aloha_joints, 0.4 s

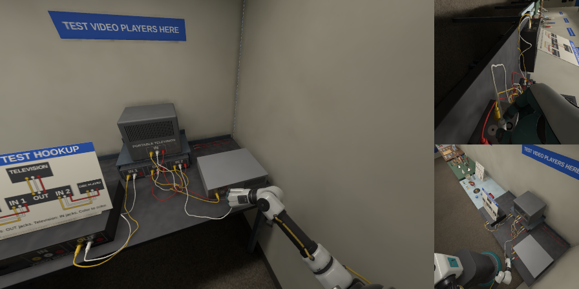R joints -5 36 118 64 -53 -94, 474 -264 82, 76 -4 -65, 5 100 0, 1, tips 15 36 124, 16 59 126, 6 44 65, -10 42 58, -22 41 52. Torso joints 367. Base. Head -21 32. Camera 86 -37 688, 77 -31 -56, -37 -93 1
[-0.089, 0.623, 2.055, 1.122, -0.925, -1.639, 0.01, 0.015, 0.036, 0.124, 0.016, 0.059, 0.126, 0.006, 0.044, 0.065, -0.010, 0.042, 0.058, -0.022, 0.041, 0.052, 0.367, 0.000, 0.000, 0.000, -0.374, 0.565]

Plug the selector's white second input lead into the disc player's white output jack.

[-0.082, 0.572, 2.038, 1.098, -0.945, -1.675, 0.00, 0.016, 0.042, 0.122, 0.017, 0.053, 0.124, 0.006, 0.044, 0.065, -0.010, 0.043, 0.058, -0.022, 0.041, 0.052, 0.367, 0.000, 0.000, 0.000, -0.374, 0.565]
